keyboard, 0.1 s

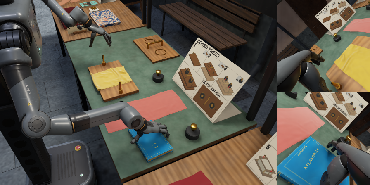R 40 876 694, -6 100 -3, 89 6 45, 96, tips 17 -37 106, 32 130 106, 6 131 107, -20 130 104. L -247 706 1299, -1 100 0, -99 0 -16, 96, tips 17 13 122, 29 -106 124, 6 -107 125, -18 -107 121. Base. Camera 899, 0 65 76, 100 1 0

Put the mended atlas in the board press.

R> f2
